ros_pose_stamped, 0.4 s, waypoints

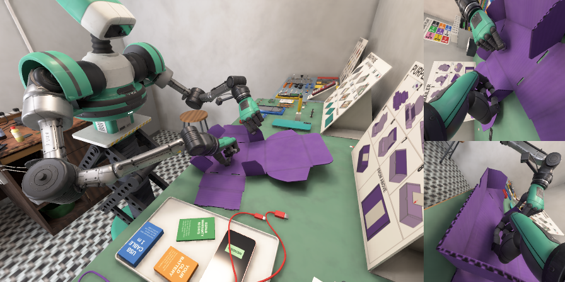R 535 -49 -2, 39 20 -90, -3 98 20, 0, tips 15 45 102, 19 55 104, 6 45 63, -10 43 56, -22 42 51. L 598 102 47, 51 8 -86, -15 99 0, 0, tips 18 -38 106, 19 -52 108, 7 -44 65, -10 -40 58, -21 -40 53. Base. Camera 696 -570 395, -35 80 -49, 93 36 -8
right_pose: {position: {x: 0.5347, y: -0.0485, z: -0.0025}, orientation: {x: 0.004, y: 0.975, z: 0.103, w: 0.197}}
right_gripper: {position: 0.0000}
right_thumb: {thumb_x: 0.0153, thumb_y: 0.0452, thumb_z: 0.1019}
right_index: {index_x: 0.0192, index_y: 0.0554, index_z: 0.1042}
right_middle: {middle_x: 0.0064, middle_y: 0.0449, middle_z: 0.0627}
right_ring: {ring_x: -0.0099, ring_y: 0.0431, ring_z: 0.0557}
right_little: {little_x: -0.0217, little_y: 0.0418, little_z: 0.0510}
left_pose: {position: {x: 0.5984, y: 0.1023, z: 0.0472}, orientation: {x: -0.075, y: 0.961, z: 0.018, w: 0.265}}
left_gripper: {position: 0.0000}
left_thumb: {thumb_x: 0.0178, thumb_y: -0.0383, thumb_z: 0.1062}
left_index: {index_x: 0.0192, index_y: -0.0522, index_z: 0.1084}
left_middle: {middle_x: 0.0067, middle_y: -0.0436, middle_z: 0.0648}
left_ring: {ring_x: -0.0096, ring_y: -0.0404, ring_z: 0.0580}
left_little: {little_x: -0.0213, little_y: -0.0400, little_z: 0.0527}
base: {forward: 0.0000, left: 0.0000, turn_left: 0.000}

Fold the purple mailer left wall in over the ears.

right_pose: {position: {x: 0.5330, y: -0.0498, z: -0.0228}, orientation: {x: 0.004, y: 0.977, z: 0.099, w: 0.191}}
right_thumb: {thumb_x: 0.0203, thumb_y: 0.0572, thumb_z: 0.0948}
right_index: {index_x: 0.0219, index_y: 0.0418, index_z: 0.0974}
right_middle: {middle_x: 0.0063, middle_y: 0.0446, middle_z: 0.0633}
right_ring: {ring_x: -0.0103, ring_y: 0.0427, ring_z: 0.0557}
right_little: {little_x: -0.0213, little_y: 0.0416, little_z: 0.0512}
left_pose: {position: {x: 0.5538, y: 0.0824, z: 0.0337}, orientation: {x: -0.165, y: 0.948, z: 0.050, w: 0.268}}
left_thumb: {thumb_x: 0.0200, thumb_y: -0.0557, thumb_z: 0.0945}
left_index: {index_x: 0.0232, index_y: -0.0334, index_z: 0.0937}
left_middle: {middle_x: 0.0067, middle_y: -0.0446, middle_z: 0.0624}
left_ring: {ring_x: -0.0097, ring_y: -0.0408, ring_z: 0.0575}
left_little: {little_x: -0.0211, little_y: -0.0403, little_z: 0.0521}
base: {forward: -0.0001, left: -0.0001, turn_left: 0.000}
